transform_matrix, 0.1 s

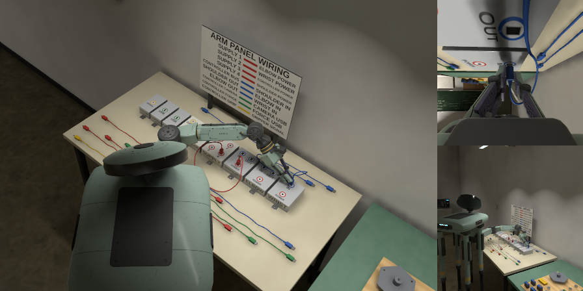R 444 -556 85, -51 -60 -62, 76 -65 1, 15. Base. Camera -716 -119 1586, 66 -7 -74, -5 -100 6
matrix: 0.404 0.763 -0.505 0.444 0.469 -0.647 -0.601 -0.556 -0.785 0.006 -0.619 0.085; gripper: 0.015
base: 0.000 0.000 0.000

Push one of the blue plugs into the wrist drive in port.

matrix: 0.408 0.761 -0.505 0.443 0.475 -0.649 -0.594 -0.556 -0.780 0.003 -0.626 0.072; gripper: 0.000
